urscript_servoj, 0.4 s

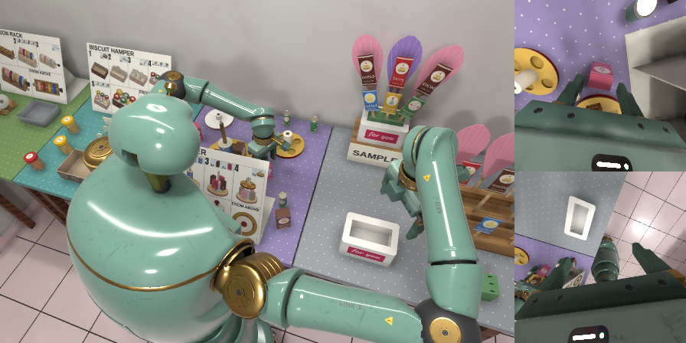R joints 143 69 -110 108 -118 133 -155, 412 -371 378, 0 0 -100, -58 -82 0, 110. L joints 99 25 -108 94 -116 85 -52, 495 103 109, 0 0 -100, -99 11 0, 62. Torso joints 295. Base. Camera -59 -420 1049, 42 44 -79, 66 -75 -6
servoj([2.4956, 1.2068, -1.9281, 1.8926, -2.0614, 2.3258, -2.7006]) # right
rq_move(0) # right
servoj([1.7357, 0.4365, -1.8906, 1.6436, -2.0184, 1.4887, -0.9032]) # left
rq_move(111) # left
set_torso([0.295])
set_base([0.000, 0.000, 0.0000])

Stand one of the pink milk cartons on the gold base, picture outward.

servoj([1.6766, 0.4234, -1.9079, 1.6137, -2.0498, 1.4385, -0.8833]) # left
set_base([0.000, 0.000, 0.0001])
